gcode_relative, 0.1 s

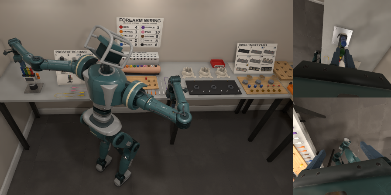R 290 -344 1022, 0 0 -100, -71 -70 0, 110. L -126 764 1037, 0 1 -100, 76 65 0, 15. Base. Camera -707 -774 2120, 60 38 -71, 59 -81 6

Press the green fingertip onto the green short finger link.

T2 G91 G1 X0.1 Y0.3 Z-0.4 A0.0 B0.0 C0.0 S0.0
